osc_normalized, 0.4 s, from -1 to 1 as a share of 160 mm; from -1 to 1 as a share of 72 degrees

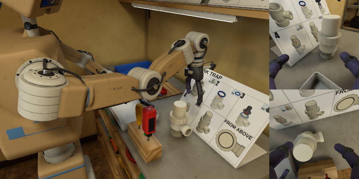R 571 -152 220, 9 -2 -100, -26 -97 0, 82, tips 0 -50 146, 0 49 147. L 495 29 122, 62 -73 -28, -76 -65 1, 101, tips 0 60 146, 0 -58 146. Base. Camera 63 -688 624, 36 81 -47, 91 -41 -1

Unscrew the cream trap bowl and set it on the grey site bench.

[-0.156, 0.190, -0.069, 0.014, 0.050, -0.049, -0.30, 0.000, 0.000, 0.000, 0.000, 0.000, 0.000, -0.013, -0.238, -0.168, -0.007, -0.011, -0.130, -0.62, 0.000, 0.000, 0.000, 0.000, 0.000, 0.000, 0.000, 0.000, 0.000]
